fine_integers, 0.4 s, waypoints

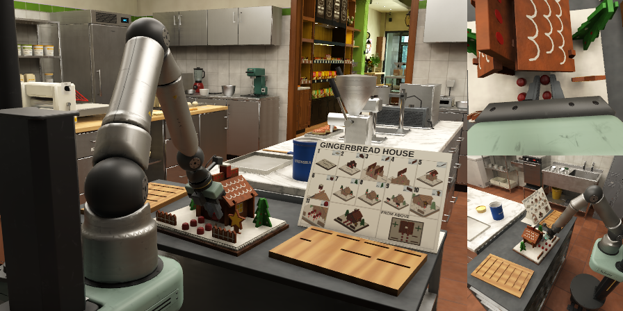R 566 115 68, 50 -6 -87, -11 -99 0, 20. Base. Camera -562 -598 525, 85 49 -20, 50 -87 1
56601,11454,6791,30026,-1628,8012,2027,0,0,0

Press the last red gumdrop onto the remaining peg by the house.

56528,11180,6791,30022,-1655,8007,26,56,14,-1
